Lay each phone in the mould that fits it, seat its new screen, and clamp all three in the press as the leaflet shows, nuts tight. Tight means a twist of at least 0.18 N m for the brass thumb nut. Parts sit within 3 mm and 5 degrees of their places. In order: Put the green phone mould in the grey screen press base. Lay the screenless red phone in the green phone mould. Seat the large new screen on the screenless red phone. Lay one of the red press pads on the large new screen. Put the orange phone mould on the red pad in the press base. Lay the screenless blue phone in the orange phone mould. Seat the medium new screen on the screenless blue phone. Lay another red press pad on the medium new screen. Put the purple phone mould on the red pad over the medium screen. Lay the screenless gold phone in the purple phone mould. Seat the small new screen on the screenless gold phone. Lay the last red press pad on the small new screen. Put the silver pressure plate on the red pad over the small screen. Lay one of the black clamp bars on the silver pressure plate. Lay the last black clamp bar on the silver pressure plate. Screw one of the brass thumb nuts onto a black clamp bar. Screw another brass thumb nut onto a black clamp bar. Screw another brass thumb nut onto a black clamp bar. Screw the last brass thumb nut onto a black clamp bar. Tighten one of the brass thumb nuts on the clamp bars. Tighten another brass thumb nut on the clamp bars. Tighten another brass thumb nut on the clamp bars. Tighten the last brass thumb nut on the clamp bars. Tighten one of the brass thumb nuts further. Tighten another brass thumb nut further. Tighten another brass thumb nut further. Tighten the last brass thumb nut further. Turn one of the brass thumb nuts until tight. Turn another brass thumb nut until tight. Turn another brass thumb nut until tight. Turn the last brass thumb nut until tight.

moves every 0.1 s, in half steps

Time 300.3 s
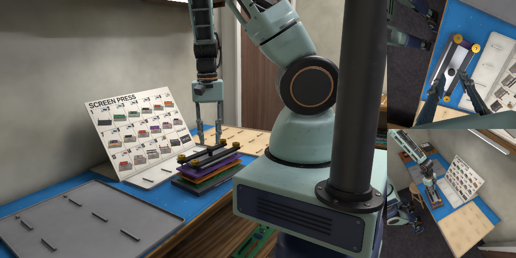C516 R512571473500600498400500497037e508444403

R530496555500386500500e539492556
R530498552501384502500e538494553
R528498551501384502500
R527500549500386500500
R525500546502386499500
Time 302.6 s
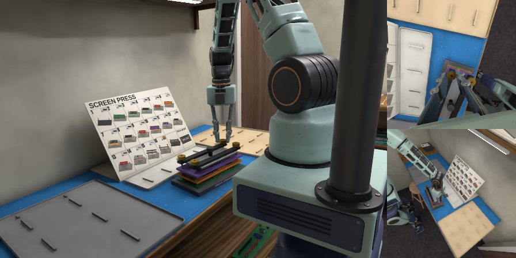C516 R523579491501600501595500469024e532445432

R502500499500620500500
R502500499500622500500
R502502499500620500500
R502502499499620498500e457512490
R502502499499620498500
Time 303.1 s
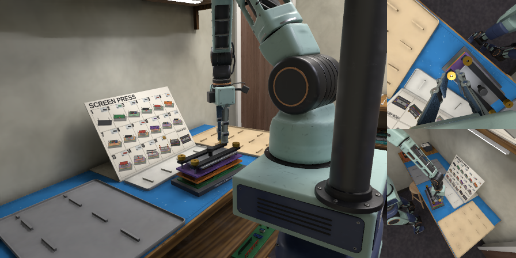C516 R522579493501600500513500401024e523447430

R502502499499618498500
R502502499499618498500e454516489
R502502499499620498500
R502502499500622500500
R502502499500622500500e453524490
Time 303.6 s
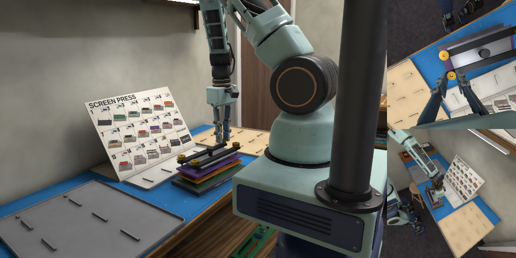C516 R523579495500600499416500445024e513451427

R502502499499618498500
R502502499497620499500
R502502499500620500500e453532490
R502502499500620500500
R502502499499620498500
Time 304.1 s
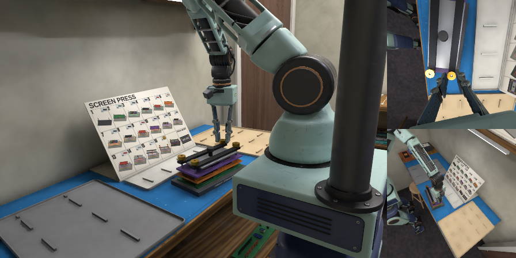C516 R525579494498600499409499541024e500458425

R502502499499620498500e455540491
R502502499499620498500
R502502499499620498500
R502502499499620498500e459544494
R502502499499618498500
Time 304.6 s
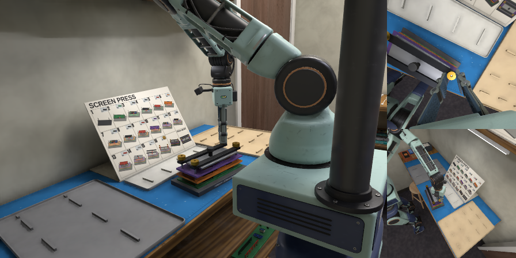C516 R526579493498600501509500600024e490468422

R502502499499620498500e464544496
R502502499500620500500
R502502499500620500500e471544496
R502500499499620498500
R502500499497620499500
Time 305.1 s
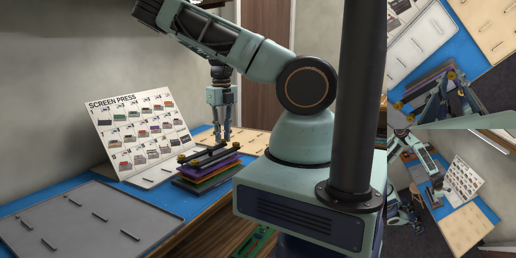C516 R524579491499600502593500536024e482479421

R502500499500612500500e479538497
R502500499500570500500
hold
hold
hold
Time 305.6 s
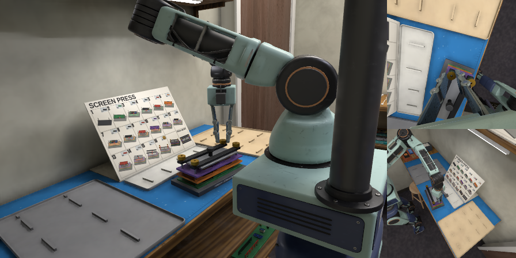C516 R523579491500600502598500483024e479484421

R502500499499500498514
R502500499499500498513
hold
hold
R500498500500480500500
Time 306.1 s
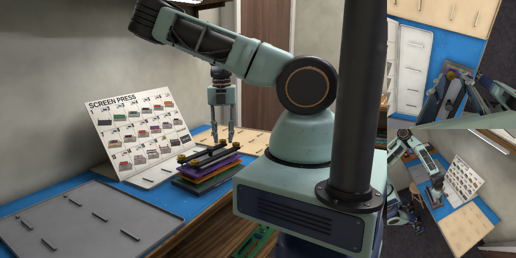C516 R524579491501600501599499484038e479484421

R498492501500446500500
R498486501501416502500
R501484502501396502500e518462496
R498484496500388500500
R489482492500386500500
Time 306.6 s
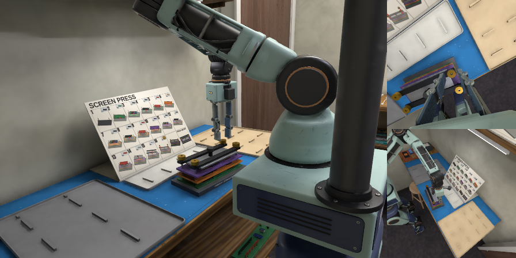C516 R525576491499600501582500557037e484475421

R487480487500384500500
R486478485500384500500e527450478
R481482480500386500500e525454474
R471490474500384500500e527452469
R465496466500384500500e530452467
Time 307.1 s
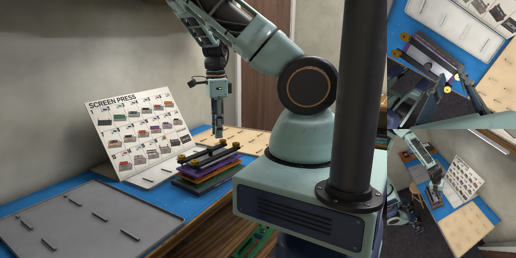C516 R520571487498600500477500597037e491461414

R464498464500386500500
R464498464500384500500
R463498462500384500500
R463498462500386500500e538464478
R463500462499386498500e536468482
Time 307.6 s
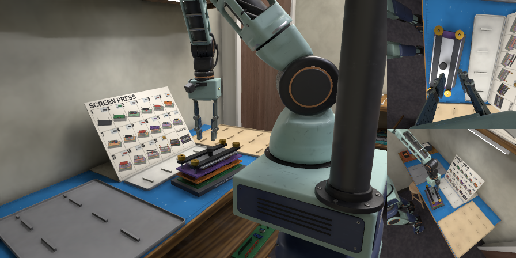C516 R509571478499600499403500525037e502449406

R461500463499386498500e538470486
R463500462498386501500e538472490
R463502462498384501500e537476493
R461502463500384500500e533480495
R462502465500386500500e530482496
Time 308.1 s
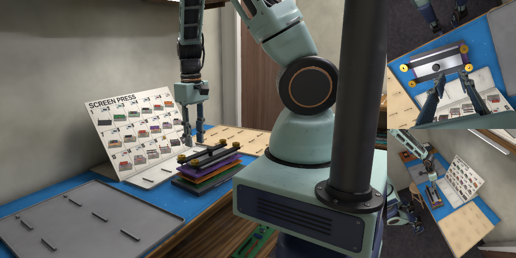C516 R496571468501600499433501426037e512442403

R466502468498386501500e528486502
R470504471498384501500e524490504
R470504471500384500500e521490505
R476506474500386500500e516492510
R483512484500386500500e513498516
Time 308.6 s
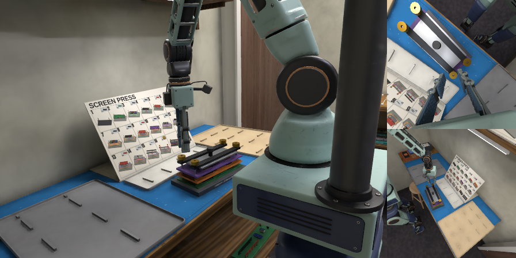C516 R488572459502600501534500406037e518439404

R491518491498386501500e509502522
R492520493498384501500
R495518494500384500500
R498516496500384500500
R500514500500390500500
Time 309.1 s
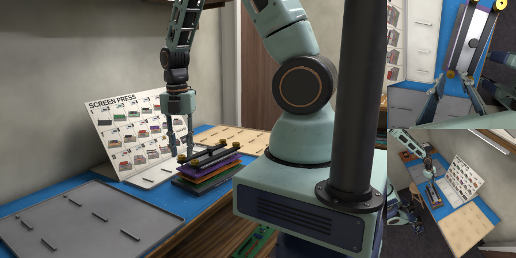C516 R488577456501600502599499486037e520440411

R500514500500404500500
R500510500500430500463
R500504500500468500500
hold
hold
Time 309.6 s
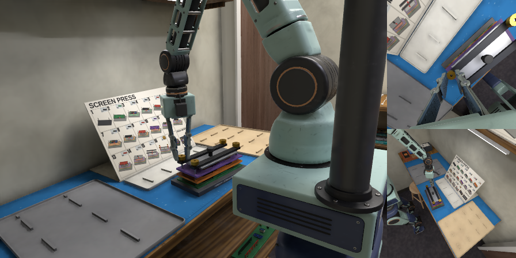C516 R488579456500600502596499527024e522440415

hold
hold
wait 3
R502500499500550500500e487502487
R502500499500600500500
R502500499500620500500
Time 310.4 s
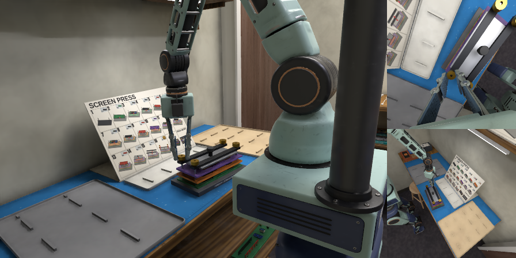C516 R488579456501600502600500492023e520440412

R504500500500622500500
R504500500500622500500e474506475
R504500500500624500500
R504500500499622498500
R506500499499622498500
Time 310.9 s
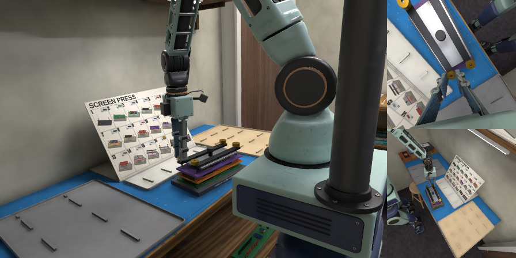C516 R486579457501600501547500412023e514442407

R506500499499622498500e468510471
R505500497499624498500
R505500497499624498500
R506500499499622498500
R505500497499622498500e461520468
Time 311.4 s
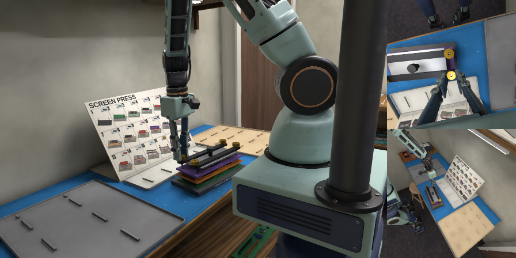C516 R486579460501600499440500420023e506445400

R505500497497622499500
R505500497497624499500e458526465
R504500496499622498500
R504500496499624498500
R504500496499620498500e460534464
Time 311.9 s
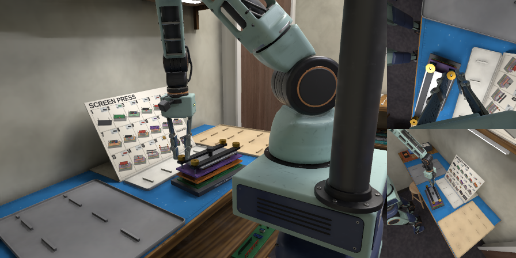C516 R489579460499600499405499530023e496452392

R504500496499622498500
R504500496499622498500
R503500496500622500500e459544467
R503500496500622500500
R503500496499622498500
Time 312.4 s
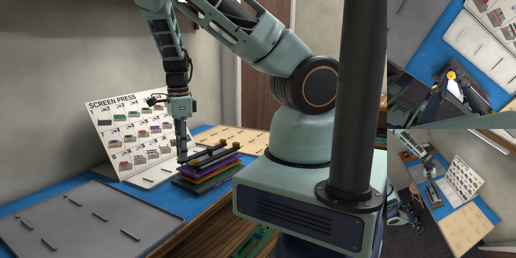C516 R490579458498600500486499599023e486462384

R501500497499622498500e465548475
R501500497499622498500
R502500499500620500500e470548479
R502500499500622500500
R502500499499614498500
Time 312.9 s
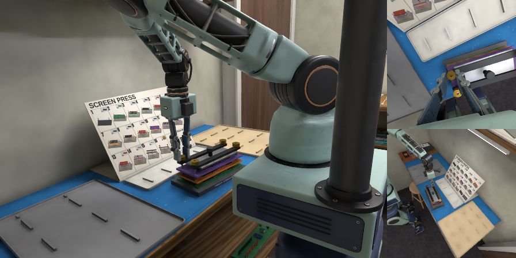C516 R489579456499600502583500556023e478474378

R502500499499572498500
R503500501500528500500e493516495
hold
hold
R500500500500500500500
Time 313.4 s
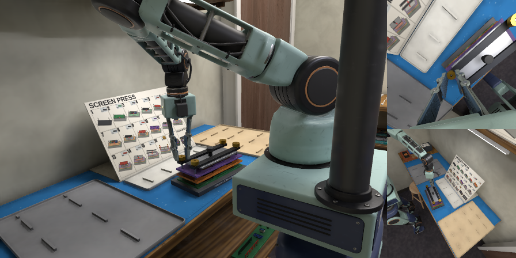C516 R488579456499600502596500528023e476477377

hold
hold
hold
R500500500500500500514
hold
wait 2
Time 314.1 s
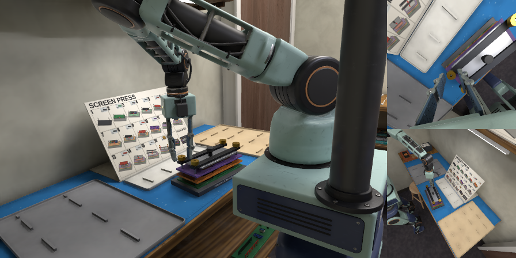C516 R489579456499600502596500528037e476477377

R500500500500498500500
R501494502500472500500
R503488501500438500500
R504484500500412500500e521464505
R505480502502396499500
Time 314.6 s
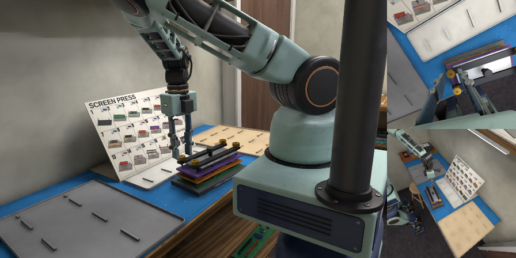C516 R490577456499600501570500571037e479472378

R510476506502388499500
R519476511500386500500
R527478513500386500500e543444532
R530482516500386500500e544448534
R539488521500386500500e549450545
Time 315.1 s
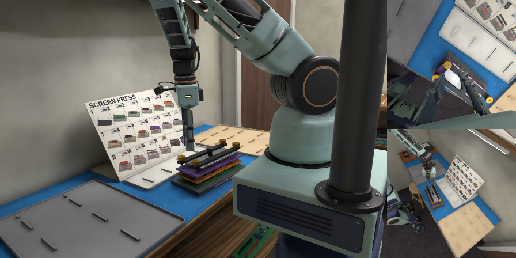C516 R497571461498600500472500596037e490457384

R548494525500386500500
R552498528500386500500
R551500526502386499500
R552500528502386499500e553468552
R554500527499384498500
